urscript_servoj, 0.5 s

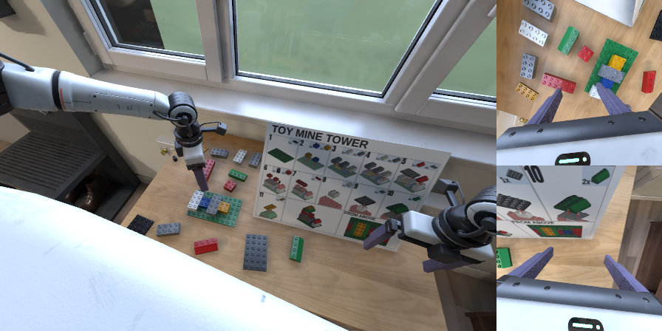R joints 66 59 -86 112 -108 79 -126, 398 -271 67, 0 0 -100, 0 -100 0, 128. L joints 91 58 -116 103 -96 65 -6, 428 308 63, 0 0 -100, -80 -60 0, 86. Torso joints 399. Base. Head 22 52. Camera 139 28 596, 57 23 -79, 38 -93 0
servoj([1.1476, 1.0365, -1.4999, 1.9557, -1.8831, 1.3799, -2.2004]) # right
rq_move(0) # right
servoj([1.5817, 1.0056, -2.0329, 1.8060, -1.6726, 1.1316, -0.1102]) # left
rq_move(83) # left
set_torso([0.399])
set_base([0.000, 0.000, 0.0000])
set_head([0.3851, 0.9089])

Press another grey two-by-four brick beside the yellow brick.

servoj([1.1472, 1.0366, -1.5000, 1.9550, -1.8827, 1.3790, -2.2013]) # right
servoj([1.5199, 0.8260, -1.9613, 1.4241, -1.5474, 1.1418, 0.2549]) # left
set_base([0.000, 0.000, 0.0001])
